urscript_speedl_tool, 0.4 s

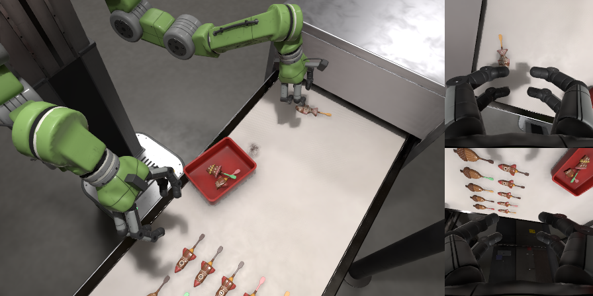R -114 582 191, 48 86 -17, 33 0 95, 60, tips 18 -38 139, 18 38 139, -18 38 139, -18 -38 139. L 228 714 588, 35 93 -7, -41 8 -91, 29, tips 18 23 131, 18 -22 130, -18 -22 130, -18 22 130. Camera 844, 0 87 50, 100 0 0

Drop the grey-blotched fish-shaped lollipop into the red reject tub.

speedl(in_tool([0.001, 0.000, -0.001, 0.00, 0.00, 0.00]), a=5) # right
rq_move(134) # right
set_thumb([0.000, 0.000, 0.000]) # right
set_index([0.000, 0.000, 0.000]) # right
set_middle([0.000, 0.000, 0.000]) # right
set_ring([0.000, 0.000, 0.000]) # right
speedl(in_tool([0.018, -0.021, 0.056, 0.15, 0.15, -0.13]), a=5) # left
rq_move(196) # left
set_thumb([0.000, 0.000, 0.000]) # left
set_index([0.000, 0.000, 0.000]) # left
set_middle([0.000, 0.000, 0.000]) # left
set_ring([0.000, 0.000, 0.000]) # left
